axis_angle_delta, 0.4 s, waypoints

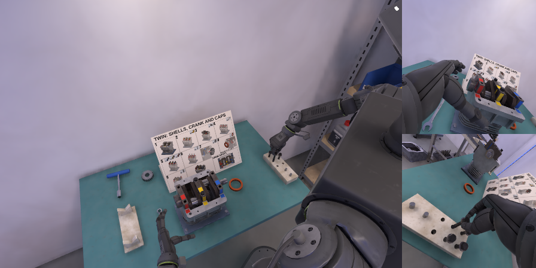R 338 -389 104, 0 0 -100, 40 92 0, 2, tips 13 30 104, 13 52 105, 5 38 53, -9 35 47, -18 35 43. L 416 204 227, 13 -92 -36, -98 -7 -20, 81, tips 12 25 95, 18 -104 95, 3 -104 96, -10 -104 93, -24 -101 75. Base. Camera 138 363 976, 48 -50 -72, -75 -66 -4

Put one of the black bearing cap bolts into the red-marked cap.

right position: 0.3 1.3 8.2; rotation: 0.91 0.42 -0.05 0.2; gripper: 0.0; thumb: 0.1 1.3 -0.4; index: 0.2 -1.3 -0.4; middle: 0.0 0.0 0.0; ring: 0.0 0.0 0.0; little: 0.0 0.0 0.0
left position: 0.0 0.0 0.0; thumb: 0.1 0.1 -0.1; index: 0.0 0.0 0.0; middle: 0.0 -0.1 0.0; little: 0.0 0.0 0.1
base: 0.0 0.0 0.0
